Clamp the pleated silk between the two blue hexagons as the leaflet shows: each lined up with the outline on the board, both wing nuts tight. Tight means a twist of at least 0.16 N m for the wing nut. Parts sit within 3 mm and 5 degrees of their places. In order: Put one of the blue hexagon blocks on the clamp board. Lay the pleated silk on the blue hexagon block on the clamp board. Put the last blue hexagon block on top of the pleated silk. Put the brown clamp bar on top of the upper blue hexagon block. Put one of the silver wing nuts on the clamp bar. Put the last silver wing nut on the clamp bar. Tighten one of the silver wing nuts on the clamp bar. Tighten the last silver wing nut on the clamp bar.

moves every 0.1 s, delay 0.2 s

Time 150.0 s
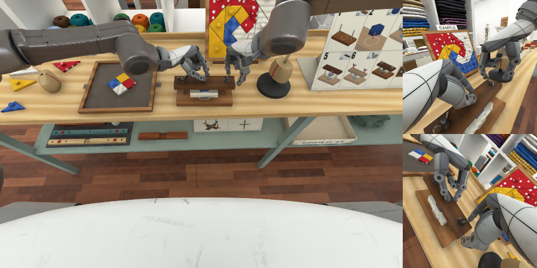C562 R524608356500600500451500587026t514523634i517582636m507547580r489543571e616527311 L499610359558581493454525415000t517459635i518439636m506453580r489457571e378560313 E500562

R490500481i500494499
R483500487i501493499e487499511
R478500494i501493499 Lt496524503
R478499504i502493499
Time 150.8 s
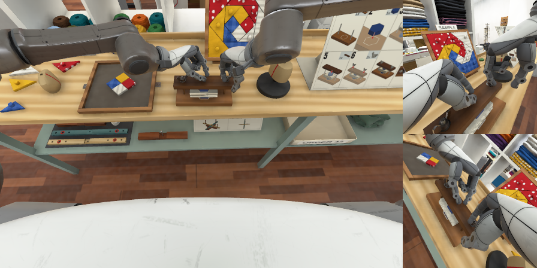C562 R517608351500600500451500587020t514523634i517572634m507547580r489543571e610527316 L499610359558581493454525415000t517459633i518439636m506453580r489457571e378560314 E500562

R517500513i499507502 Lt496523504
R520500504i499507501
R521500495i498504500 Lt496523503
R516500486
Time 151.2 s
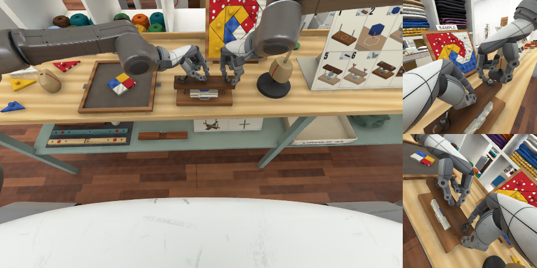C562 R521608357500600500451500587024t514523634i517578636m507547580r489543571e614527313 L499610359558581493454525415000t517459634i518439636m506453580r489457571e378560313 E500562

R509500481
R499500480i500496499 Lt496522503
R491500481i500494499
R483500487i501493499
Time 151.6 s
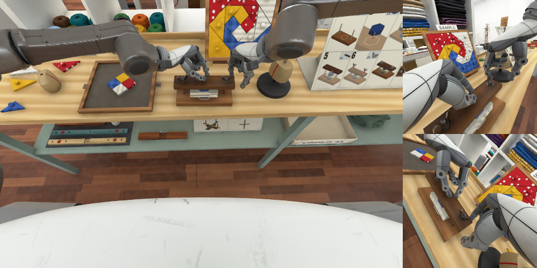C562 R526609352500600500451500587026t514523634i515584636m507547580r489543571e618527309 L499610359558581492454525415000t517459634i518439636m506453580r489457571e378560313 E500562

R479500494i501493500e482499515
R479500503i502494500
R480500510i502495500 Lt497521503
R488500517500503500500i501500500
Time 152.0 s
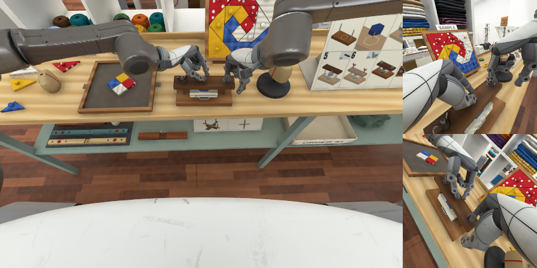C562 R522609348500600500452500588024t514523634i515580635m507547580r489543571e614527312 L499610359558581492454525415000t517459634i518439636m506453580r489457571e378559313 E500562

R497500520500508500500i500504501 Lt497521504
R504500516500511500500i499506501
R508500511500512500500t500501500i499503501 Lt496521504
R505501507500509500500i499501500
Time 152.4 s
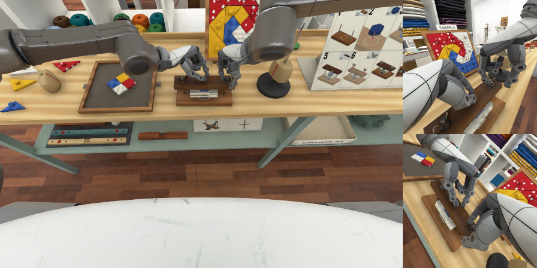C562 R517609353500600500456500590020t514523634i517572635m507547580r489543571e609527317 L499610359558581492454525415000t517459634i518439636m506453580r489457571e378560314 E500562

R500503508t501507499i500495499m500500499r500500499
R498503506t501514497i501488497m500500496r500500497
Rt502518496i502484496
Rt500497501i499505501m500499500r500500499
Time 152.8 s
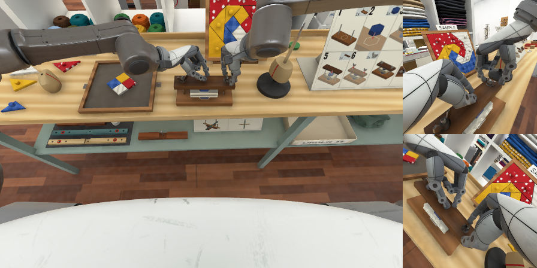C562 R518609357500600499467501594019t514525634i517573635m507547580r489543571e608528318 L499610359558581492454525415000t517458634i518439636m506453580r489457571e378560314 E500562

Rt499495502i498507503m500500503r500500503 Lt497521503
Rt499501500i499499500r500500502
Rt502520494i503479493m500500498r500501498 Lt497521502
Rt500500501i500501500m500500499r500500499
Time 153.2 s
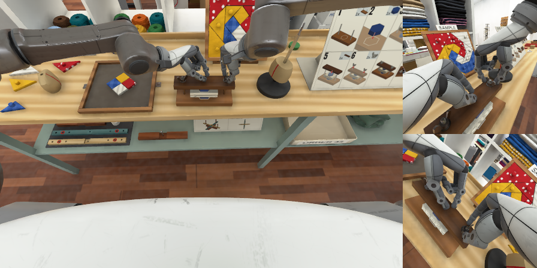C562 R518610358500600499467500594013t515529634i517571636m507547579r489543570e607529318 L499610359558581492454525415000t517459634i518439636m506453580r489457571e378559313 E500562

Rt499499501i499504502m500500501r500500501
Rt501512497i501493498m499500500r500500501
Rt503528489i504475489m500500497r500500497
Rt503532486i505471486 Lt497520504
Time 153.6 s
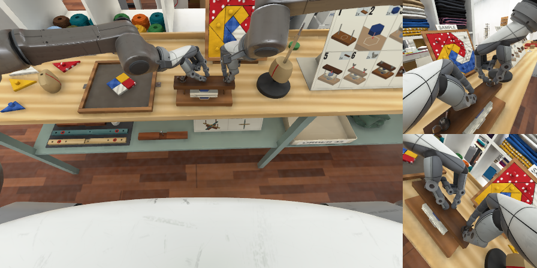C562 R518610358500600499467500594007t516533634i517566635m507547578r489543570e607529318 L499610359558581492454525415000t517459633i518439636m506453580r489457571e378560313 E500562

Rt503529487i505475488m500500497r500500497
Rt502526488m500500497r500500497 Lt497519504
Rt502526488i504478489m500500497
Rt502525489i504479490m500500497r500501497
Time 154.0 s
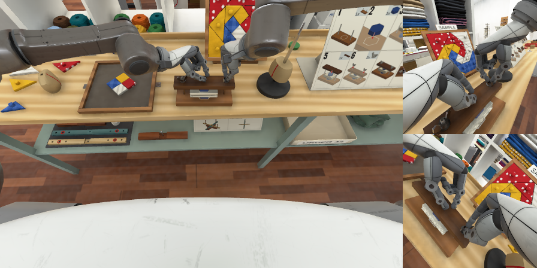C562 R518609358500600500467500594000t517541632i518558632m507547575r489544567e607528318 L499610359558581492454525415000t517459633i518439636m506453580r489457571e378560314 E500562

Rt502522491i504482492m500500497r500501497
R499502500500502500500t501517494i502487494m500500497r500501497
R499502500500508500500t501514495i502490496m500500497
R499502500500514500500t500511496i501493497m500501497r500501498
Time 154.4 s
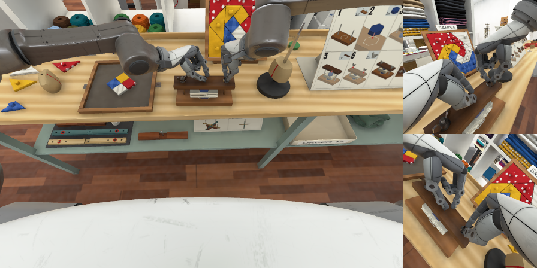C562 R518609358500600500467500594000t517540632i518557633m507547571r489545563e607529318 L499610359558581492454525415000t517459634i518439636m506453580r489457571e378560314 E500562

R499502500500517499500t501509497i501495498
R499502500500517499500t500509497i500496498r500502499 Lt497519504
R499502500500517500500t501510497i501495498
R499502500500517500500t501512496i501494498
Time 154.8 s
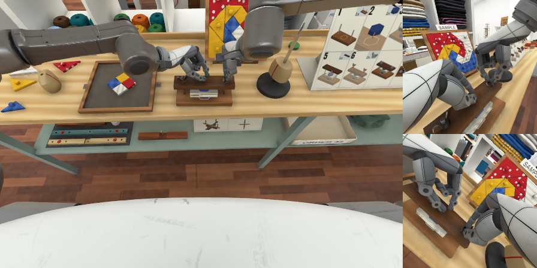C562 R518609358500600500483500598000t517539633i518557633m507548568r489546560e604529320 L499610359558581492454525415000t517459634i518439636m506453580r489457571e378560314 E500562

R499502500500517500500t501515495i501492497
R499502500500517499500t501516495i501491497
R499502500500518499500t501516494i501490496
R499502500500518500500t501516495i501491497
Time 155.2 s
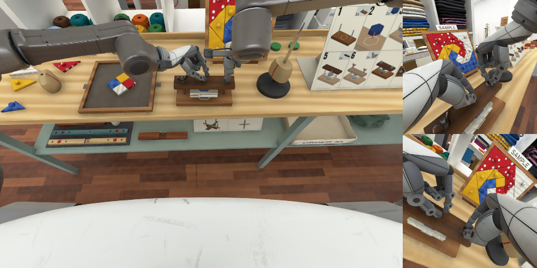C562 R518609358500600500509500600000t517539633i518557633m507548568r489547560e597530324 L499610359558581492454525415000t517458634i518439636m506453580r489457571e378560314 E500562

R499502500500518500500t502514495i501493497
R499502500500518500500t501513496i500494498
R498502500500518499500t500510497i500495498 Lt497519503
R498502500500517499500t501509498i500497499
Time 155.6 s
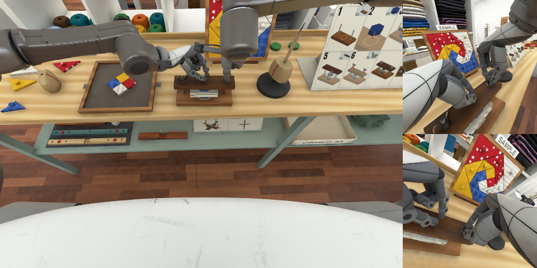C562 R518609358500600500529500596000t517538633i519557633m507548568r489547560e593531326 L499610359558581492454525415000t517458634i518439636m506453580r489457571e378560314 E500562

R498502500500513500500t501509498i500498499
R498502500500509500500t500509497
R499502500500507500500t501509498i499499500
R499502500500507499500t501510497i499498499
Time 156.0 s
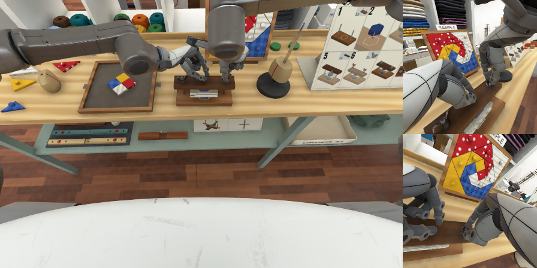C562 R518609358500600500550500587001t516536634i519558633m507548568r489547560e588532329 L499610359558581492454525415000t517458634i518439636m506453580r489457571e378560314 E500562

R499502500500507499500t501512497i499497499 Lt497520503
R499502500500507500500t501511497i499498499
R499502500t501512497 Lt497520502
Rt501512497
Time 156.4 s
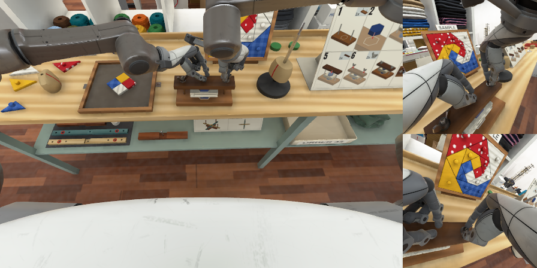C562 R518609358500600500555499583002t516534635i519558633m507548568r489547560e586533329 L499610359558581492454525415000t517458634i518439636m506453580r489457571e378560314 E500562

hold
Rt501513496i499497499
Rt501512497
Rt501507498i499503501m500500502r500498503 Lt497519504
R499501500t500499499i498510502m500499504r500497507
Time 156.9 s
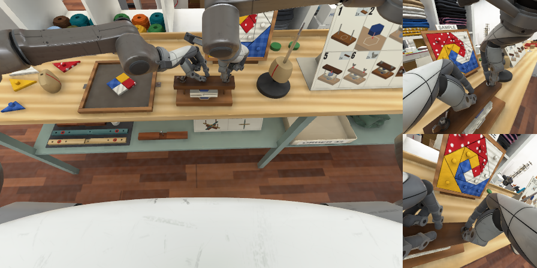C562 R518609358500600501557500582003t516534635i519558633m507548568r489547560e586533330 L499610359558581492454525415000t517459633i518439636m506453580r489457571e378560314 E500562

R499500500t499495499i497514502m500500508r500498506 Lt497518504
R499496500t499495500i497516503m500499506r500498507 L499504499
R499486500t499496500i497512501r500499505 L497494498
R503476498i499504500m500500502 L492483495
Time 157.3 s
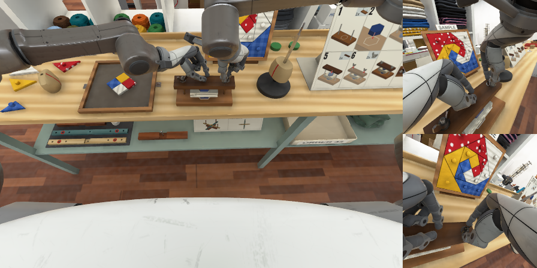C562 R518609358500600500558500582012t515530634i517568635m507548574r489544567e586533330 L499610359558581492454525415000t517459633i518439636m506453580r489457571e378560314 E500562

R513471489i500499500m500500502 L480475487500500500500t498513503
R523471480500500500500t500501500m500500502r500500501 L471470480t501494500e473470479
R531471474m500500502 L467470475t503486498e470467474
R534472473m500500502 L467471475t503485497
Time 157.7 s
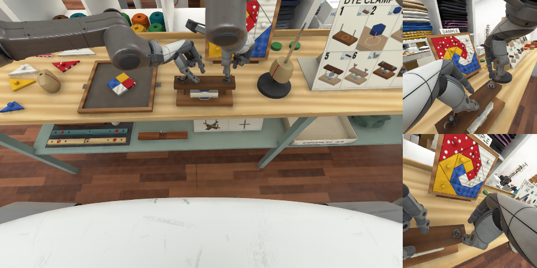C563 R522600355500600500558500581017t515527634i516575636m507547577r489543571e588528327 L494603356558581492454524414015t514476637i518439636m506453580r489457571e375555310 E500562

R533473475m500500502 L468474477
R529477478 L472477480
R523482483 L479483484
R516488488 L486488489
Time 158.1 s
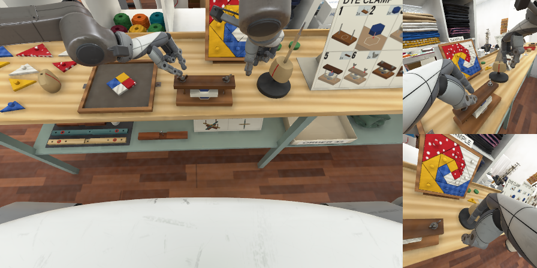C562 R534588345499600501558499581015t515528634i516573636m507547579r489543572e602520319 L480592347558581493454525414000t517461635i518439636m506453580r489457571e362542298 E500562

hold
R502499498 L499498498
hold
hold
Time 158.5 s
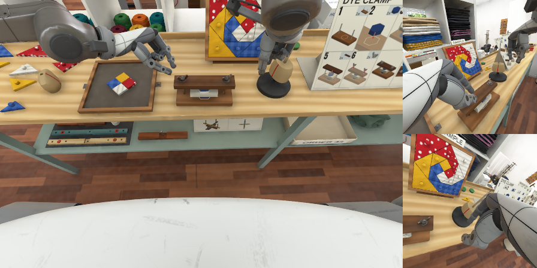C562 R539584342500600501558500581015t515528634i516573636m507547580r489543572e609516313 L475588344557581492454524415000t517460634i518439636m506453580r489457571e357538290 E500562

hold
R501499498
L502500497
L502500497
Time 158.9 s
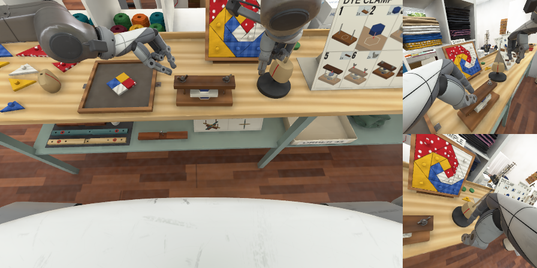C562 R540584341500600500558500581015t515528634i516573636m507547580r489543572e609516313 L475588344558581492454524415000t517460634i518439636m506453580r489457571e357538290 E500562

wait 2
Lt500501500i500499500
Lt499505500i499495500
Lt499508500i499492500
Lt499510500i499490500
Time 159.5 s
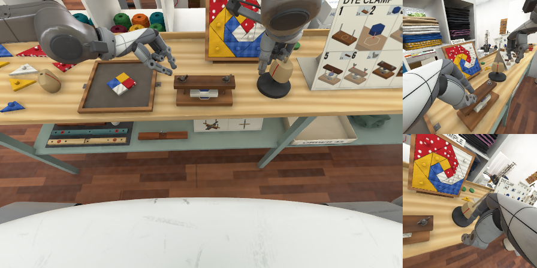C562 R540584341500600500558500581015t515528634i516573636m507547580r489543572e609516313 L475588343558581492454524415000t517460634i518438636m506453580r489457571e357538290 E500562

Lt498511500i499489500
Lt498511500i499489500
Lt499509500i500491500
Li500494500
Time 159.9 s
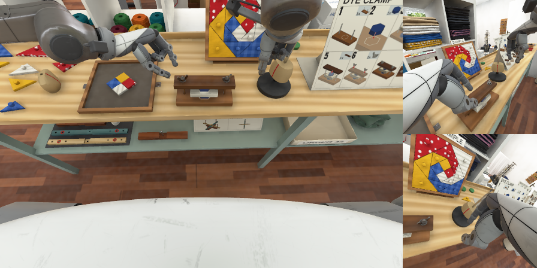C562 R540584341500600500558500581015t515528634i516573636m507547580r489543572e609516313 L475588343558581492454524415014t515471634i517428636m506453580r489457571e357538290 E500562

hold
hold
hold
hold
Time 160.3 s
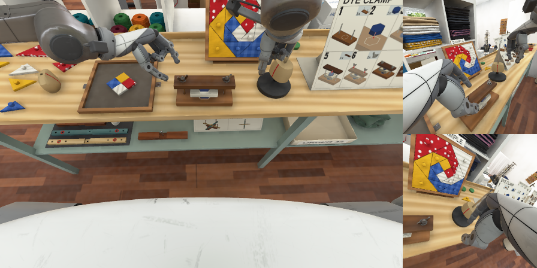C562 R540584341500600500558500581015t515528634i516573636m507547580r489543572e609516313 L475588343558581492454524415027t514479634i517419636m506453580r489457571e357538290 E500562

hold
hold
hold
hold
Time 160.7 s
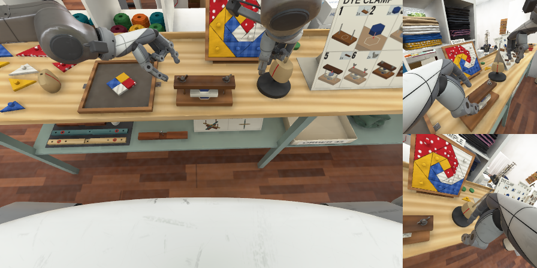C562 R540584341500600500558500581015t515528634i516573636m507547580r489543572e609516313 L475588343558581492454524415028t514479634i517419636m506453580r489457571e357538290 E500562

hold
hold
hold
hold
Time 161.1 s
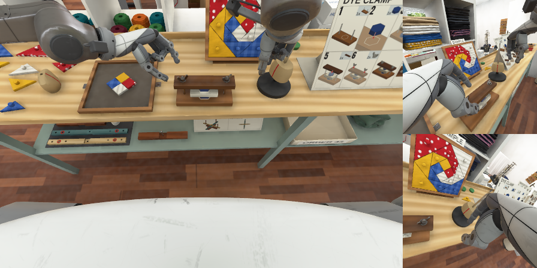C562 R540584341500600500558500581015t515528634i516573636m507547580r489543572e609516313 L475588343558581492454524415028t514479634i517419636m506453580r489457571e357538290 E500562

done
